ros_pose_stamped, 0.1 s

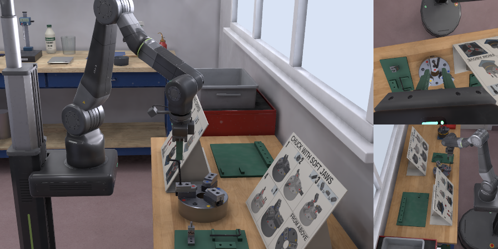R 404 -270 217, -1 16 -99, 5 99 16, 30. Base. Camera 333 -1647 805, 6 94 -33, 100 -6 1
pose: {position: {x: 0.4037, y: -0.2698, z: 0.2174}, orientation: {x: -0.025, y: -0.997, z: -0.078, w: 0.005}}
gripper: {position: 0.0304}
base: {forward: 0.0000, left: 0.0000, turn_left: 0.000}

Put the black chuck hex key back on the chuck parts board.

pose: {position: {x: 0.4023, y: -0.2790, z: 0.2131}, orientation: {x: 0.119, y: -0.978, z: -0.165, w: -0.049}}
base: {forward: 0.0000, left: 0.0001, turn_left: 0.000}
